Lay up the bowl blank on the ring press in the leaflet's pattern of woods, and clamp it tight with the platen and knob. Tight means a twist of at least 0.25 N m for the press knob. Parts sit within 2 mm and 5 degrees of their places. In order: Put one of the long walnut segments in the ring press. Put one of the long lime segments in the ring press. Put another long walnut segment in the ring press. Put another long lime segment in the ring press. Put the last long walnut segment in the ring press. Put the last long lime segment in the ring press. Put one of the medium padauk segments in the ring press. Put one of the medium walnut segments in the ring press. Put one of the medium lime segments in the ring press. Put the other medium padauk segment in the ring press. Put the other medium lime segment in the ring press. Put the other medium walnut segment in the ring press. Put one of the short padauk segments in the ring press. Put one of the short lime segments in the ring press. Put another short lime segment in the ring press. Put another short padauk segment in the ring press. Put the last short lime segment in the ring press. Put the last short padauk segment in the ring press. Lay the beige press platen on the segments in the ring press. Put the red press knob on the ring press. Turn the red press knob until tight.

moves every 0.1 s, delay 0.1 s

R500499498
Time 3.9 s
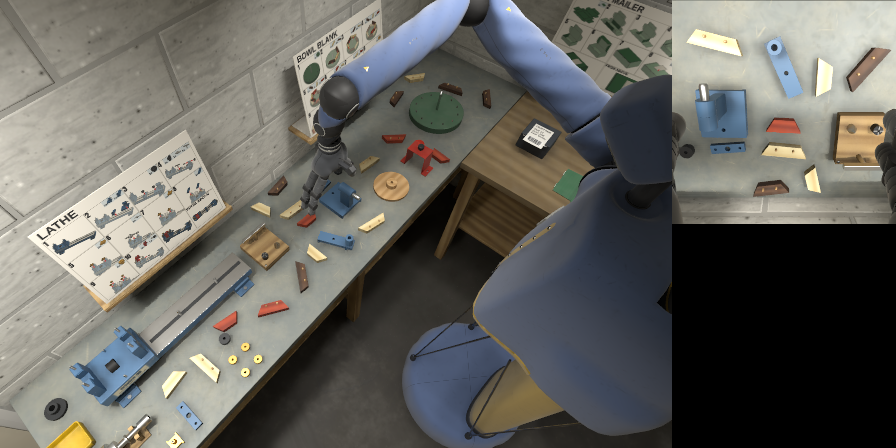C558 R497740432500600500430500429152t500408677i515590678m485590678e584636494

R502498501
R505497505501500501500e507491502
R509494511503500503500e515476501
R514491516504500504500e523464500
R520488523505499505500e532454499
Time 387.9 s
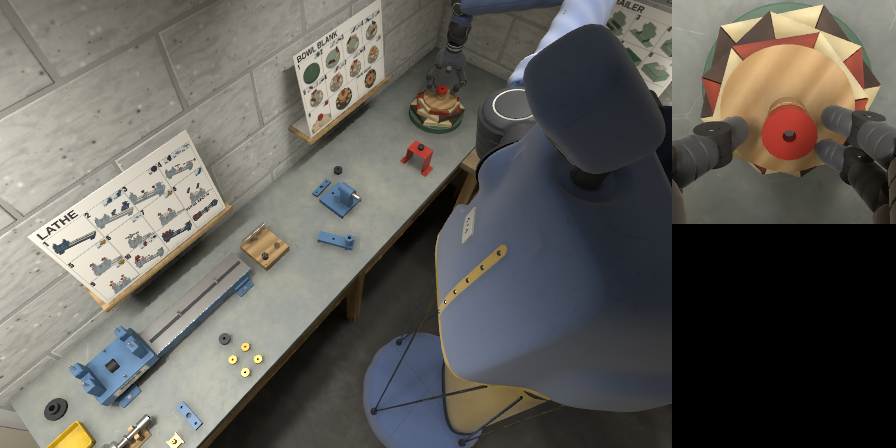C558 R610778588501600500401501517056t500460677i515539678m485538678e665632513

R499499500500450501500
R498499500500449501500
R498499500501448500500e478484510
R498498500501447500500e479486509
R497498500500447500500e477486509
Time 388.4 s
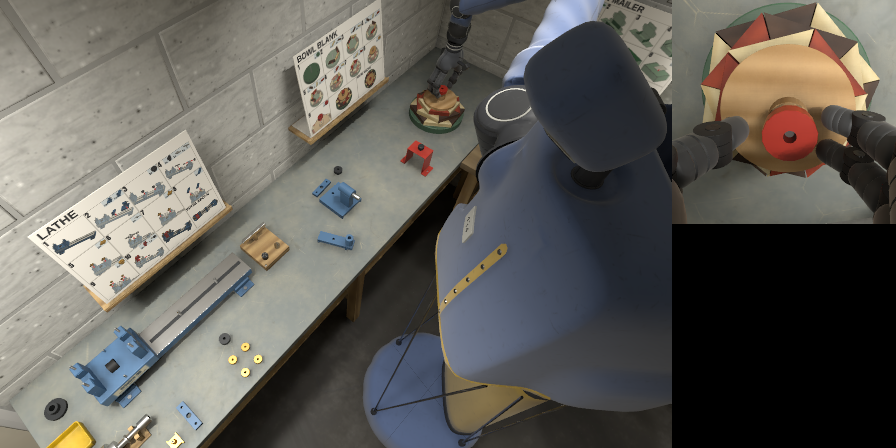C558 R610778589500600500432500427056t500460677i515539678m485538678e657621516

R497498499500448500500e476487510
R498499499500447500500e476487509
R498498499500447501500e476488509
R497498498500448501500e476489508
R498498497501447500500e476489508
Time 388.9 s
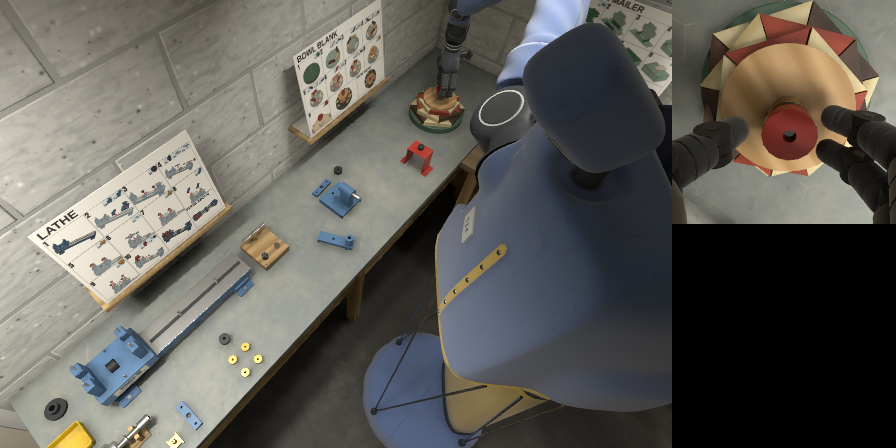C558 R609778589500600500516500401056t500460677i515539678m485538678e648613519

R499499497501447500500e476491508
R499498498500447501500e475492508
R499498497500447501500e475494507
R499498497500447500500e476494507
R500498497500447500500e475495507
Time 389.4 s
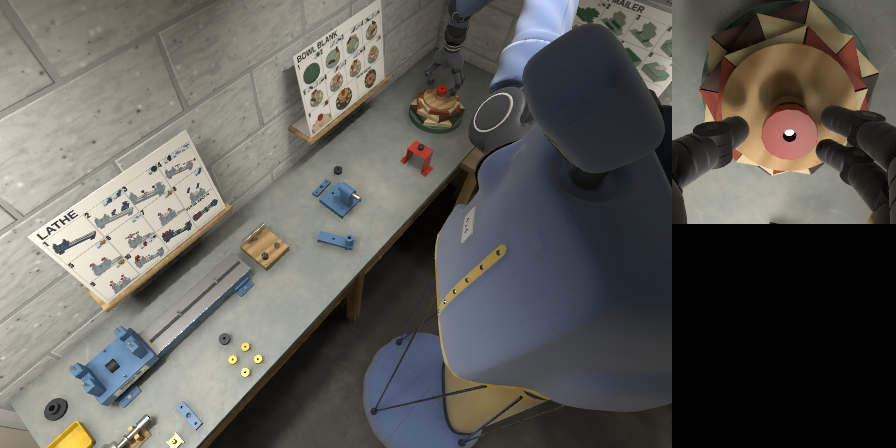C558 R608778588500600499596500472056t500460677i515539678m485538678e634603521

R501498497500448501500e475496507
R501499496500447501500e476498507
R501498497501454500500e479499506
R500499498500464500500e482502506
R500499498500478500500
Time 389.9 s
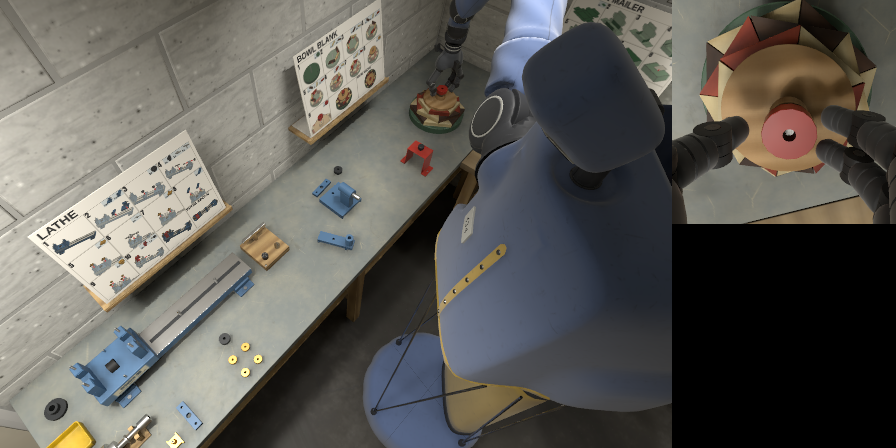C558 R608778587500600500586500552056t500460677i515539678m485538678e624598523

R501498499500491500500
R501499499500498501500
Rt500501500i500499500m500499500
Rt500509500i500490500m500490500
R500498498t500512500i500488500m500487500
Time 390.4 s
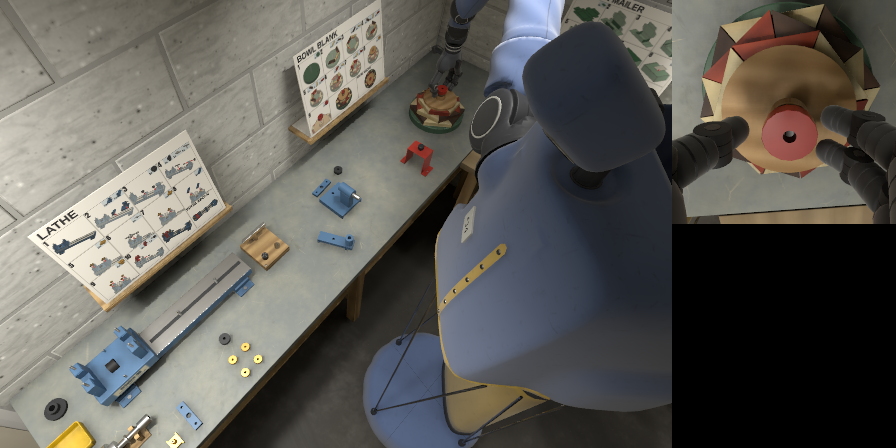C558 R608778587500600499577501564051t500462677i515536678m485536678e622597523

Rt500501500i500499500m500499500
Rt500504499i500497499m500497499
Rt500509497i500493497m500492497
Rt500517495i500486496m500486496
Ri500488497
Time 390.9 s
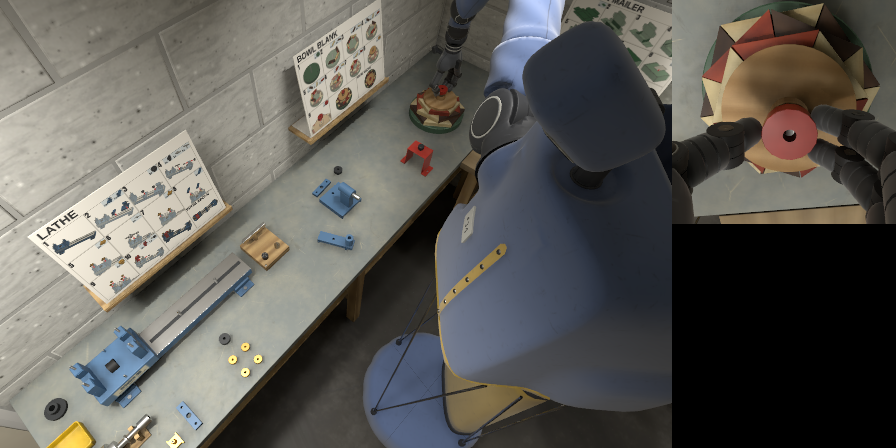C558 R608778587500600499577501563034t500473675i515529677m485530678e622597523

Ri500488498m500487497
Rt500512497
hold
Rt500512496
Ri500488497
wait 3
R499498499500511500500
R499498499500524500500
R499498499500535500500
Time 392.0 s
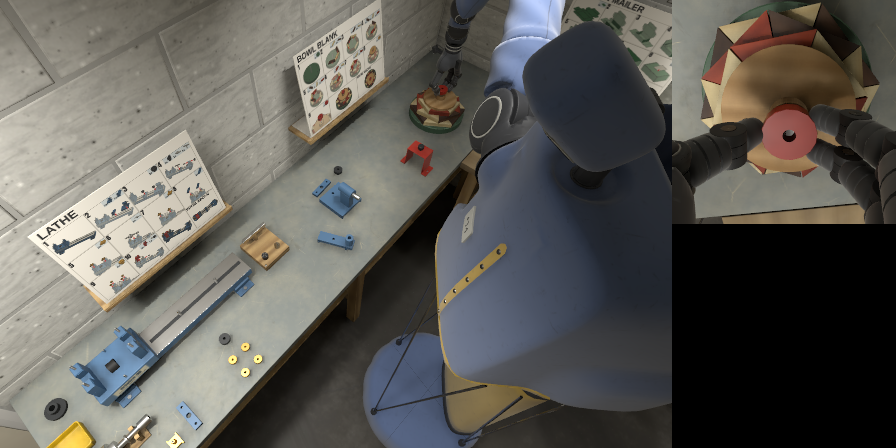C558 R608778587500600500581500558033t500473675i515529678m485529678e623597523

R499498500500544500500e517517501
R499498500500548500500e519518500
R499498500500548500500e517518501
R499498501500548500500e515519501
R499498501500548500500e515519501
